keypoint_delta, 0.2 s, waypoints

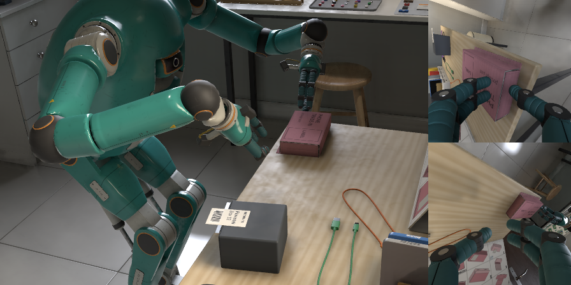R 53 588 1094, 47 69 55, -27 -48 84, 21, tips 0 -20 145, 12 18 146, -12 18 146. L 195 678 1446, -21 64 -73, 10 76 64, 25, tips 0 22 145, 12 -20 146, -12 -21 147. Base. Camera 725, -4 47 88, 100 8 0

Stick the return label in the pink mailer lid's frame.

R475506478513493500518481505t500500500i500501500m500501500 L500500500500497497500504503t500499500i500500500m500500500 B499500500
